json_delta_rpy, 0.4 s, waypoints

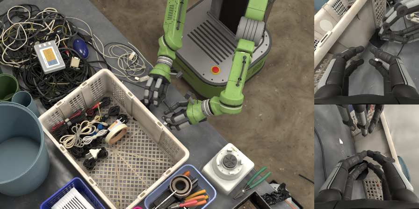R 630 216 67, 83 54 -15, 31 -22 93, 0, tips 18 -4 147, 18 6 148, -18 10 149, -18 -5 148. L 631 308 78, 65 -53 -55, -76 -51 -41, 12, tips 18 14 147, 18 -14 147, -18 -14 146, -18 14 147. Camera 1145 805 1795, -28 -30 -91, -75 66 1

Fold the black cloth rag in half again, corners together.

{"right": {"position": {"x": 0.8, "y": 14.8, "z": -10.1}, "rotation": {"roll": -5.5, "pitch": 0.2, "yaw": -0.1}, "thumb": {"thumb_x": 0.0, "thumb_y": 14.3, "thumb_z": -6.9}, "index": {"index_x": 0.0, "index_y": -22.0, "index_z": -11.1}, "middle": {"middle_x": 0.0, "middle_y": -24.7, "middle_z": -12.4}, "ring": {"ring_x": 0.0, "ring_y": 22.6, "ring_z": -11.6}}, "left": {"position": {"x": 0.0, "y": 0.1, "z": 0.0}, "thumb": {"thumb_x": 0.0, "thumb_y": 0.5, "thumb_z": 0.0}, "index": {"index_x": 0.0, "index_y": 0.1, "index_z": 0.0}, "middle": {"middle_x": 0.0, "middle_y": -0.1, "middle_z": -0.4}, "ring": {"ring_x": 0.0, "ring_y": 0.2, "ring_z": 0.0}}}
